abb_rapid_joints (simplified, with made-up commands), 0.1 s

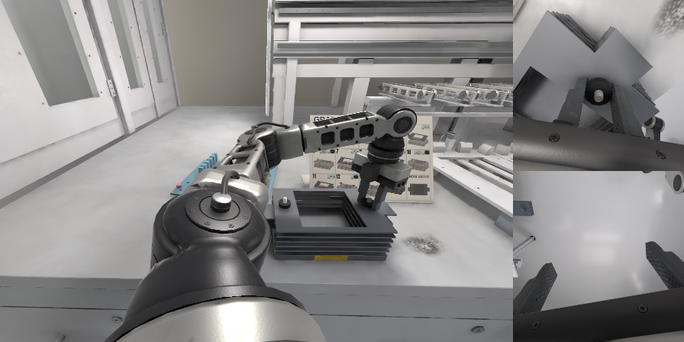R joints 95 19 68 110 78 107 49, 160 -554 1023, 0 0 -100, 0 100 0, 110. L joints 75 71 -63 87 84 -102 -150, 441 445 939, 0 0 -100, 26 -97 0, 31. Torso joints 355. Base. Head 77 28. Camera 61 89 1257, 20 86 -47, 97 -23 0
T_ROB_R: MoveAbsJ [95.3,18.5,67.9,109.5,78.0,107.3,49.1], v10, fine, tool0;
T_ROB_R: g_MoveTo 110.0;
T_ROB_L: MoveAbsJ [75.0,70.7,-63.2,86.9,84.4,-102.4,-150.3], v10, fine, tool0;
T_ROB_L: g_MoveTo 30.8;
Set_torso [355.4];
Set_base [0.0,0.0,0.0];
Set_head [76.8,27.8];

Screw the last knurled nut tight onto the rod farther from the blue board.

T_ROB_L: MoveAbsJ [75.0,70.6,-63.1,86.7,84.3,-102.5,-153.7], v10, fine, tool0;
T_ROB_L: g_MoveTo 0.0;
Set_base [-0.1,0.0,0.0];
Set_head [76.7,27.8];
